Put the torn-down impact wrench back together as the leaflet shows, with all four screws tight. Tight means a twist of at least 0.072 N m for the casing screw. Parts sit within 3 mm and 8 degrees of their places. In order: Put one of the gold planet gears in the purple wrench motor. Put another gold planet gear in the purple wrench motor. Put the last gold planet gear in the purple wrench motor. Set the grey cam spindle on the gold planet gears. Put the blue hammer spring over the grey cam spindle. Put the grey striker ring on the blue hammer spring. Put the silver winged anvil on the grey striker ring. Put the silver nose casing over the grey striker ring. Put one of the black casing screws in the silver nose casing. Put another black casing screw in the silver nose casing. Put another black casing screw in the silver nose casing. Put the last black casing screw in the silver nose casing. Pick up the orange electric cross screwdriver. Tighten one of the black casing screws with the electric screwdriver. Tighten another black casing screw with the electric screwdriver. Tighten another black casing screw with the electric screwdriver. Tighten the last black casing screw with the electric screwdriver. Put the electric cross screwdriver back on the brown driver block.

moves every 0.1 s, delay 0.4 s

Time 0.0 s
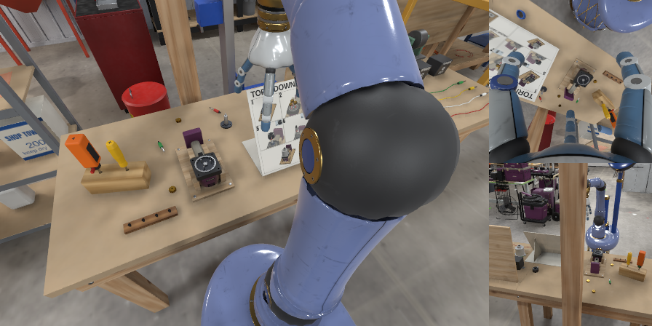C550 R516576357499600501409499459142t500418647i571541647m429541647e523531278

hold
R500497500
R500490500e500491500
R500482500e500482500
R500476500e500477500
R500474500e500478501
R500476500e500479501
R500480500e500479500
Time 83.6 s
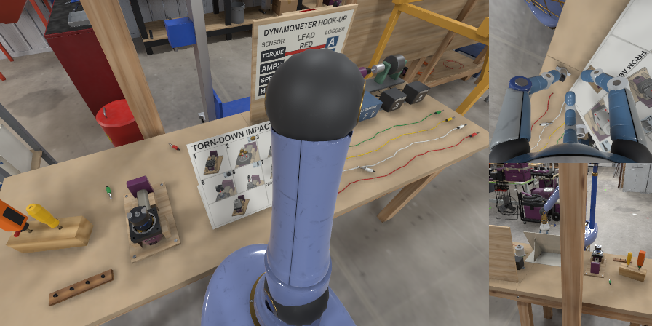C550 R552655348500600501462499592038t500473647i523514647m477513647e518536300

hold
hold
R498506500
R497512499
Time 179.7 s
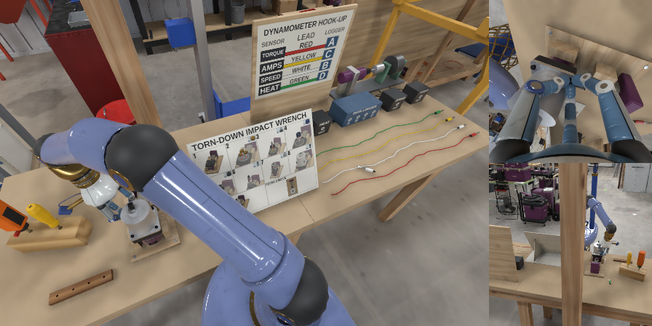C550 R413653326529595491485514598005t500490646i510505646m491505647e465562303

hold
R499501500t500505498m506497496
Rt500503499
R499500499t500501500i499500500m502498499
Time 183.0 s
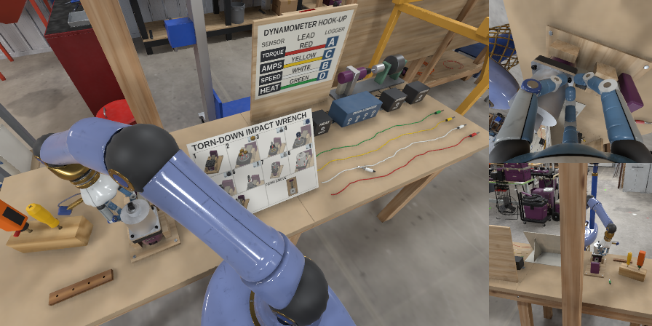C550 R413653326528595491485514598014t500486647i513508647m487507646e465562303

R499495501
hold
hold
R495489504500498502500
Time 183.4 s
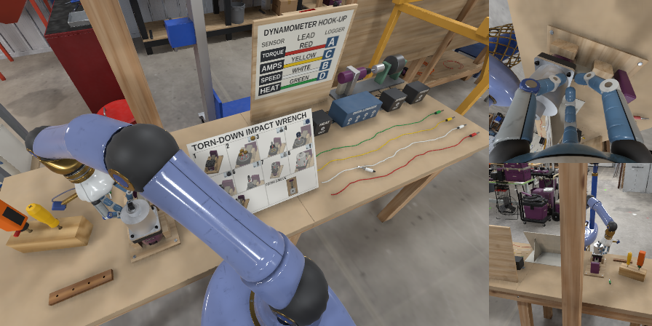C550 R412648327528595491485514598018t500483647i515509647m485509646e466562303

R491476508500496505500t500497500i503501500m498501500
R493462512501491510500t500491500i507504500m493504500
R498453514503487514500t500486500i512507500m488507500
R500450513504486515500t500483500i515509500m485509500
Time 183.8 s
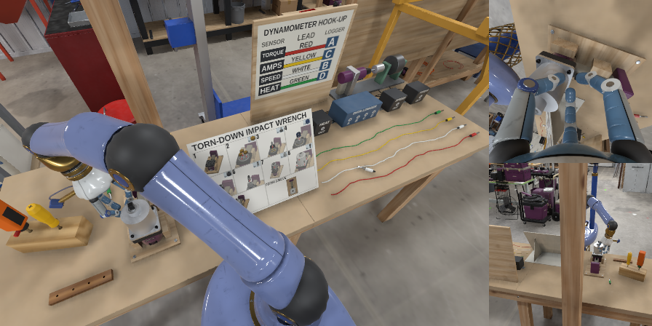C550 R412647327528595491485514598021t500482647i516509647m484509646e465562303

R499454512504487514500t500482500i516509500m484510500
R498464511503490510500t500485500i514508500m486508500
R499474509502494506500
R499486505501497502500
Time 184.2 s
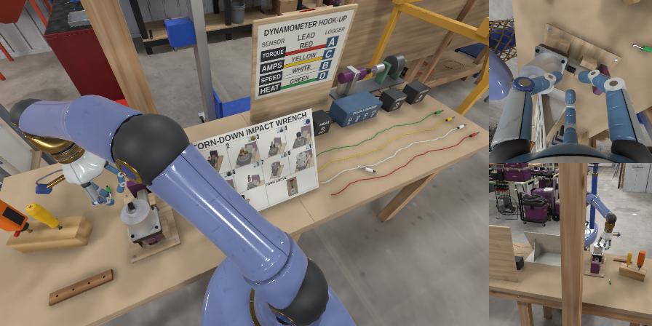C550 R409632332517598495471510595034t500474647i522512647m479512646e471556303

hold
R500500500500500500500
hold
hold
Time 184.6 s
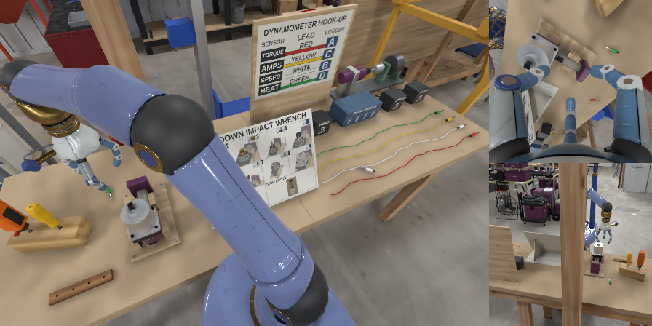C550 R408617336501600501457500590072t500455647i538522647m462522646e480549301

hold
B501504500
B501511500
B502520500
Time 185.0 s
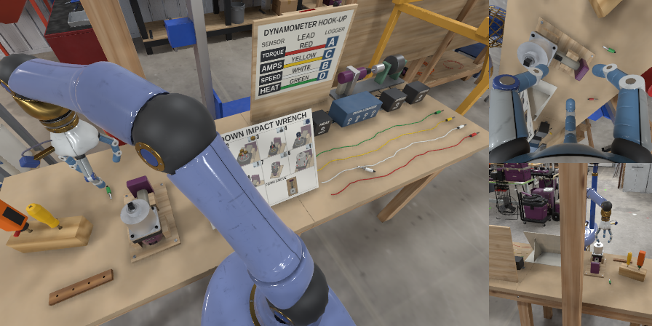C550 R408616337501600501456499590076t500454647i540523647m460523646e480549301

B504528501
B505534501
B505540501
B506545501
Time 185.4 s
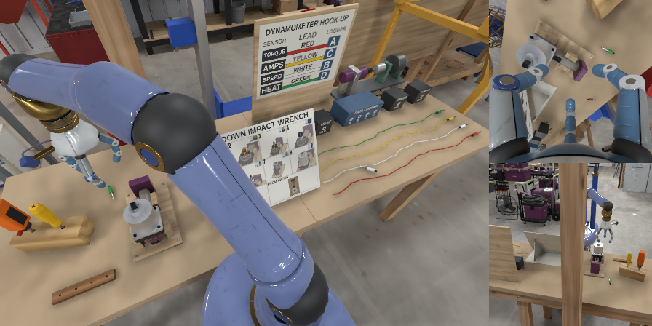C550 R408616337501600501456499590076t500454647i540523647m460523646e481549301

B506550501
B507552501
B507553501
B507552501
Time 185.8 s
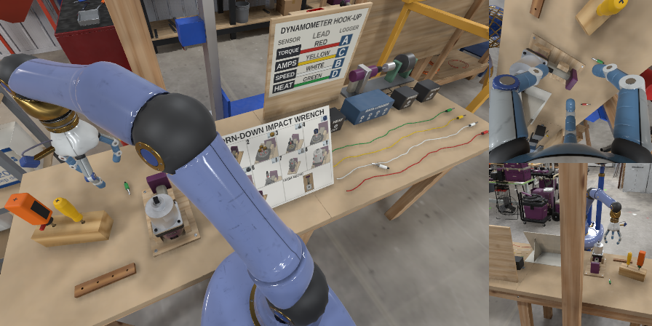C550 R408616337501600501456499590076t500454647i540523647m460523646e482549302

B506551500
B506548501
B506543501
B505537501
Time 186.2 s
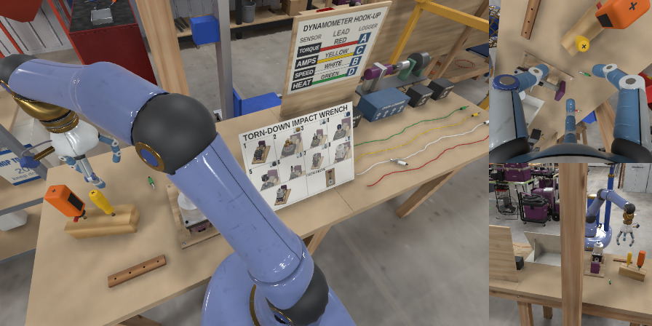C550 R408616337501600501456499590076t500454647i540523647m460523646e482549302

B504531500
B503523500
B502515500
B501507500
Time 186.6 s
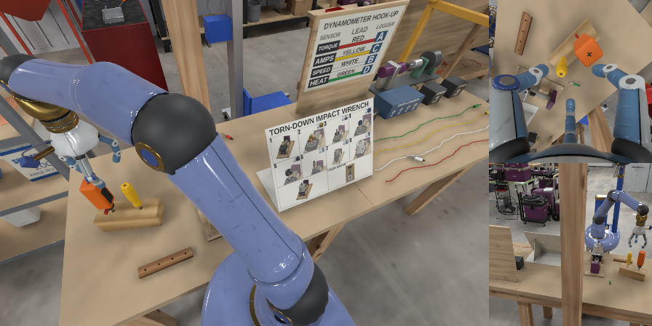C550 R408616337501600501456499590076t500454647i540523647m460523646e482549302

hold
hold
hold
hold
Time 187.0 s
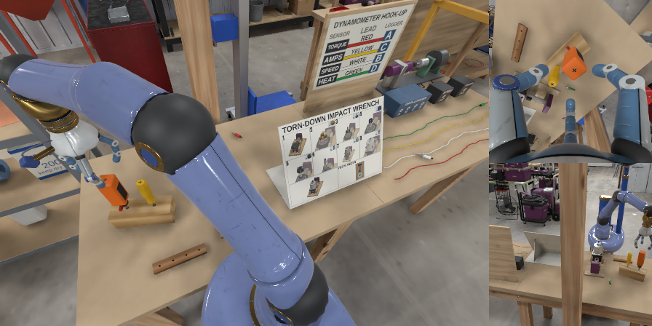C550 R408616337501600501456499590076t500454647i540523647m460523646e480549301

R500505499
R499509498
R499507498
hold
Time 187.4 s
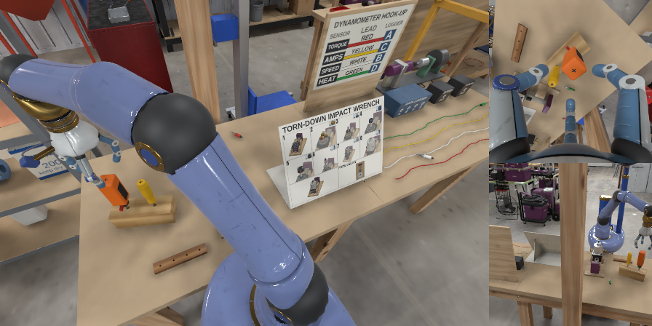C550 R408616337501600501456499590076t500454647i540523647m460523646e480549301

hold
hold
R497507502500504500500
R495518504500507500500
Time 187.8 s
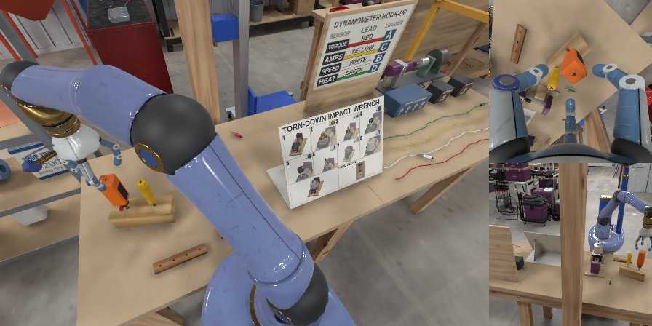C550 R408618336501600501456499590076t500454647i540523647m460523646e480549301

R496535504500505500500
R498550503
R500556501
R501553499
R501535499
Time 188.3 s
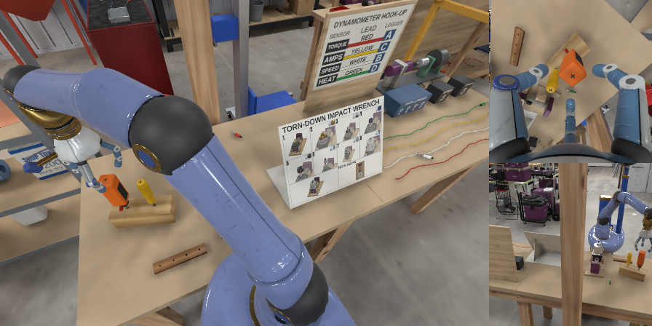C550 R407622337501600501461499592076t500454647i540523647m460523646e478550302

R501517500t500503500i498499500m502499500
Rt500505500i496497500m504498500
Rt500505500
Rt500505500i496497500m504498500
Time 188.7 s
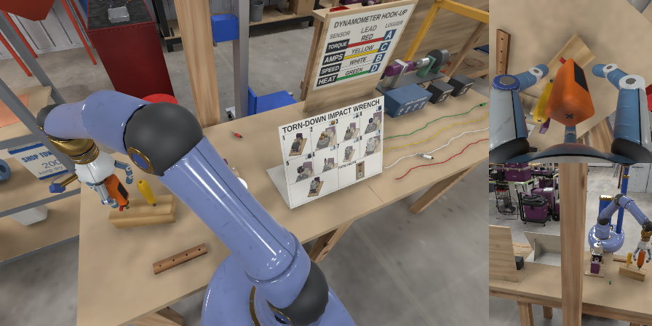C550 R406643337502600501462500593076t500454647i540523647m460523646e474554304

Rt500505500i495498500m504498500
Rt500505500i495498500m504498500
Rt500505500i495498500m504498500
Rt500505500i496497500m504497500
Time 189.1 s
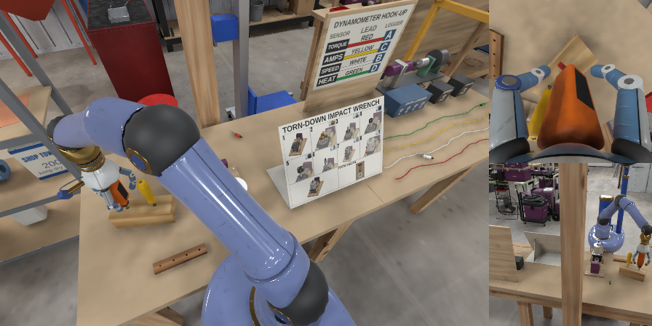C550 R406648337501600501462499592069t500458647i537521647m463521646e474555305

Rt500505500i496497500m504497500
Rt500505500i496497500m504497500
Rt500505500i495497500m504498500
Rt500505500i495498500m501500500
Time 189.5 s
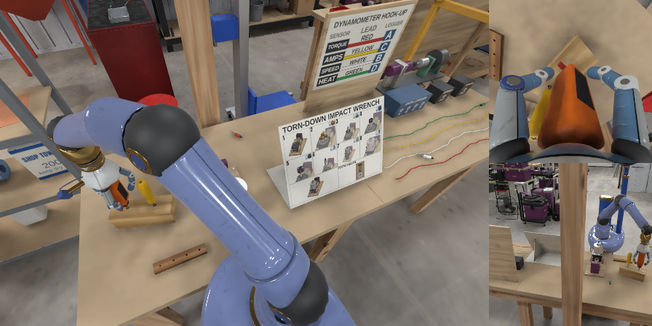C550 R406648337501600501462499592059t500464647i532519647m467519646e474555305

Rt500505500i495498500m499500500
Rt500501500i498499500m501499500
Rt500513495i483490492m519489493
Rt500525487i469481480m534480481
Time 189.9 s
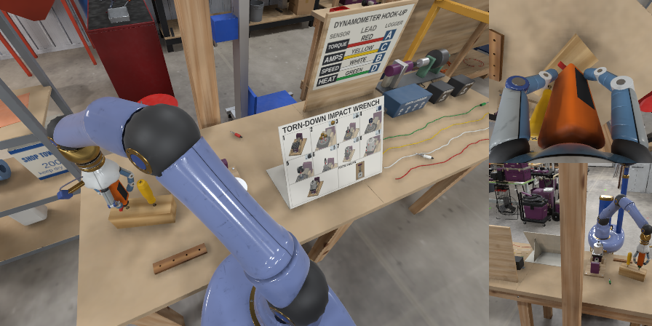C550 R406648338501600501462499592047t500470647i527516647m471517647e474555305

Rt500534480i460477469m542476470
Ri461478471m541477471
Rt500531482
R500494500i461479472m541476472
R501487500
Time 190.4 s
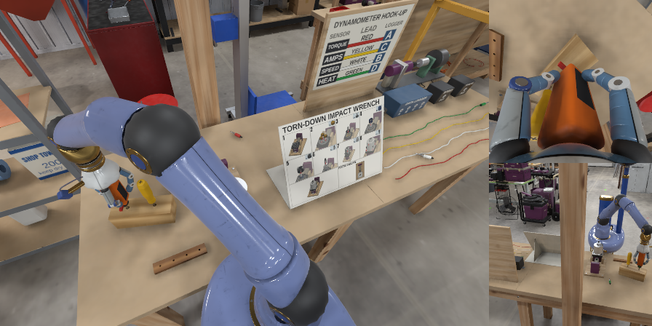C550 R406648337501600501462499592042t500473646i524514646m472516646e474555305

R500477499
R499467498
R499463498
R500465499
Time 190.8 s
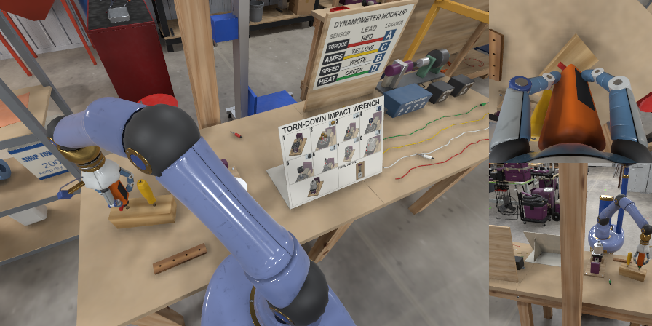C550 R406647337501600501462499592040t500475645i524513646m473517646e474555305

R500469500t500530483i460480472m540475471
R500474500
R500484500
hold
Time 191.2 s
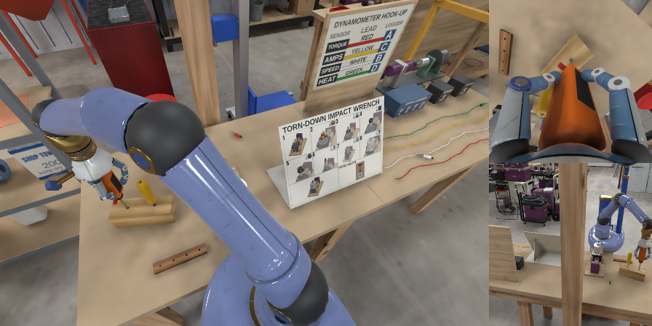C550 R406636337501600501462499592040t500475645i524513646m473517646e476552303

hold
hold
R509491493
R518482486
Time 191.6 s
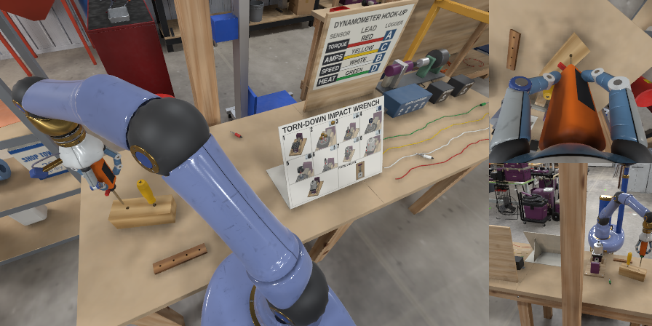C550 R406625337501600501462499592040t500475645i524513645m472517646e478551302

R530475480
R539474478
R551482481i460481472m540475472
R561491487
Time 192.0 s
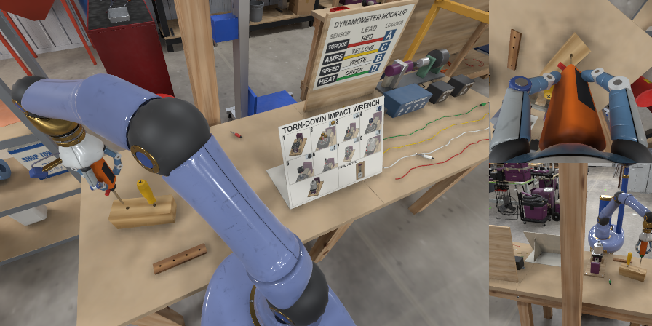C550 R407625336501600501462499592040t500475645i524513645m472517646e479550301

R565497492
R565498495
R565498498
R564497500
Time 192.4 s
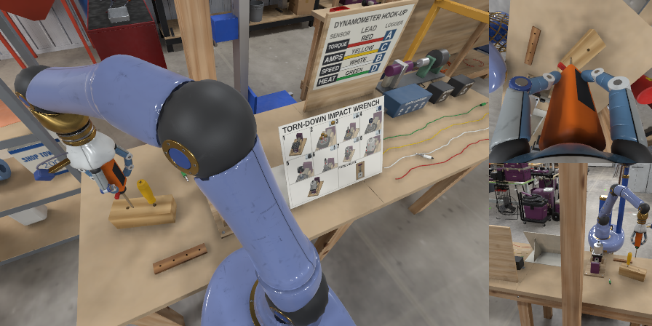C550 R423616328500600502462498592040t500475645i524513645m472517646e494539292

R564497501
R563497501i460482472m541476471
R558497501
R551498502
